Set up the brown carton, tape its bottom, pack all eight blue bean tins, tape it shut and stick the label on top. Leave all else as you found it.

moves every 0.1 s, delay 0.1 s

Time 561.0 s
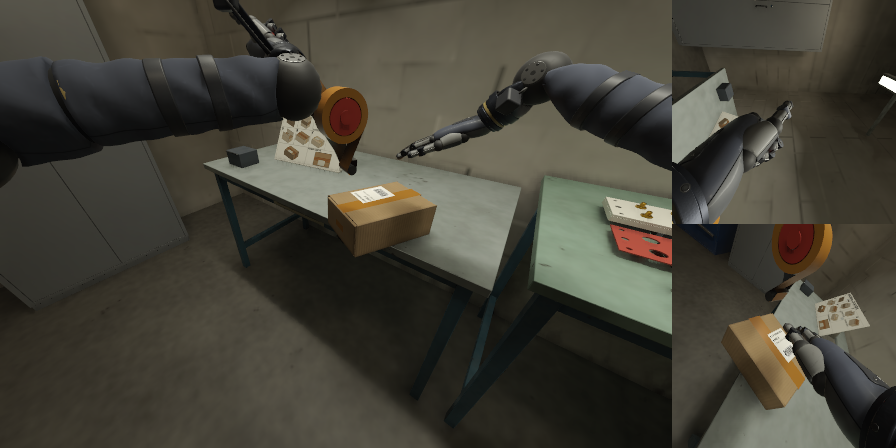C534 R561550377496600503425495566030t555604575i527643597m505653602r483645597l461620589e612524292 L479481386528441576581472448000t565405580i522454574m505458571r489459570l471453574e423510297 E497534

R500517500e500519500 L500516500e501520500
R500515499e499518500 L500514499e501518499
R500512499e499515499 L500511499e501516499
R499508499e499511500 L500507499e501512499
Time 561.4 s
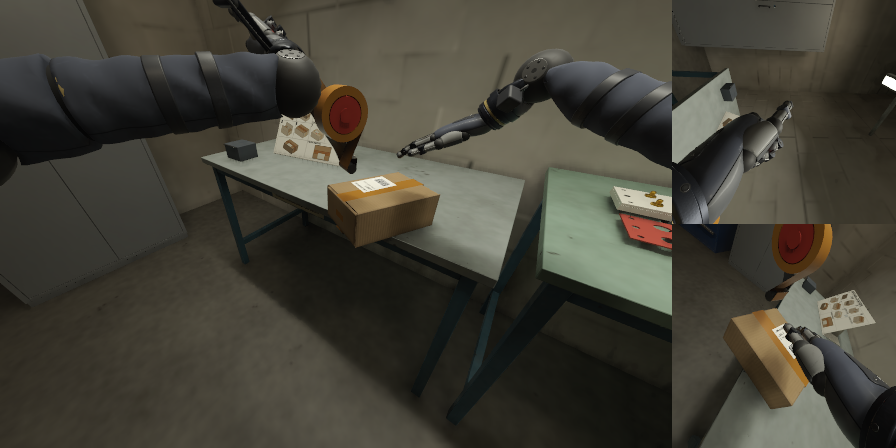C534 R561549377496600503425495566030t555604575i527643597m505653602r483645597l461620589e612524292 L479479386528441576581472448000t565405580i522454574m505458571r489459570l471453574e423510296 E497534

R499505499e500506500 L500504499e500507500
Le500503500
hold
hold
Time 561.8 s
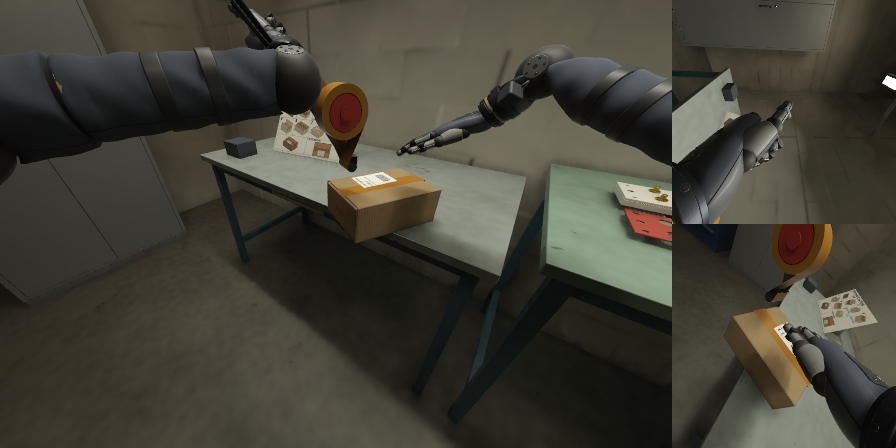C534 R561548377496600503425495565030t555604575i527643597m505653602r483645597l461620589e612524292 L479479386528441576581472448000t565405580i522454574m505458571r489459570l471453574e423510296 E497534

R501501500
R502507501 L500501500
R504514503 L500504500
R506522505 L500508501
R508527507 L499510501
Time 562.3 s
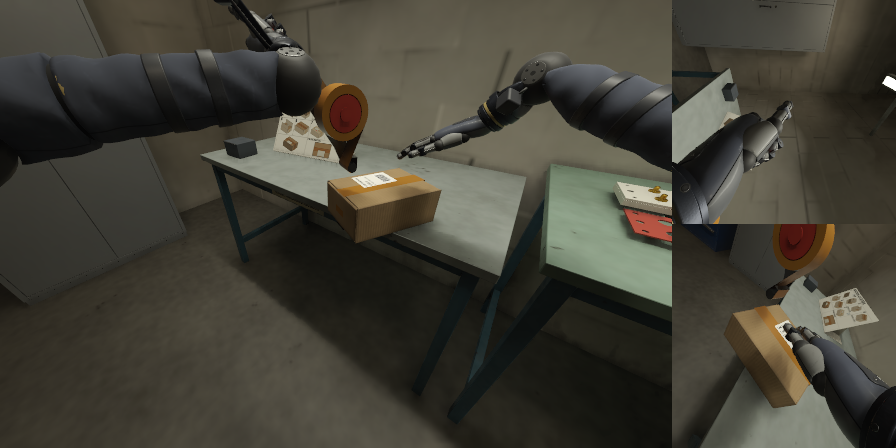C534 R562551378496600503425495565030t555604575i527643597m505653602r483645597l461620589e612526293 L479479386527440576581472448000t565405580i522454574m505458571r489459570l471453574e423511297 E497534

R508530507e505512501 L499511501
R508531506e505511500 L500511501
R505529504e505511500 L500511500
R503528502e505512500 L499512500
